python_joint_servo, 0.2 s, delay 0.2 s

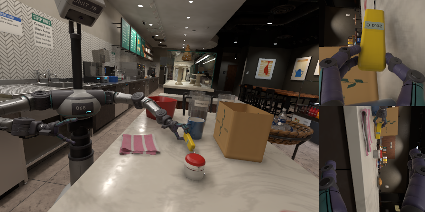R joints 76 66 96 116 -23 -12 -76, 379 -86 921, 46 88 -10, 5 9 99, 83, tips 0 -50 96, 8 49 97, -8 49 97. L joints 99 32 54 42 6 5 -66, 619 306 918, 98 2 -21, -21 -1 -98, 26, tips 0 19 96, 8 -18 97, -8 -18 95. Torso joints 199. Camera 1007 -164 1176, -76 61 -22, 61 79 8
right.servo_j([1.331, 1.144, 1.682, 2.031, -0.397, -0.207, -1.324])
right.gripper.move(0.083)
right.move_thumb(0.000, -0.050, 0.096)
right.move_index(0.008, 0.049, 0.097)
right.move_middle(-0.008, 0.049, 0.097)
left.servo_j([1.722, 0.565, 0.951, 0.739, 0.104, 0.096, -1.148])
left.gripper.move(0.026)
left.move_thumb(0.000, 0.019, 0.096)
left.move_index(0.008, -0.018, 0.097)
left.move_middle(-0.008, -0.018, 0.095)
torso.move(0.199)

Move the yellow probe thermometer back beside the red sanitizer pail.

left.servo_j([1.705, 0.603, 1.031, 0.775, 0.040, 0.054, -1.173])
left.gripper.move(0.011)
left.move_thumb(0.000, -0.011, 0.079)
left.move_index(0.008, 0.007, 0.084)
left.move_middle(-0.008, 0.006, 0.085)
